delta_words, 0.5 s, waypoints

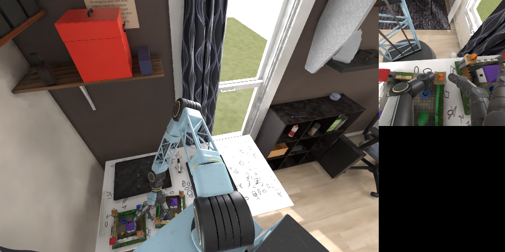R -207 1176 337, -3 78 -63, -99 -9 -7, 30, tips 0 -28 176, 30 125 157, 0 25 178, -30 125 157. Base. Camera 1306, 0 72 69, 100 0 0

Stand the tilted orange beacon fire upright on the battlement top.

R left 10 up 70 near 20 tipaway 0 open 7t500497500i500500500m500504500r500500500 B501500500
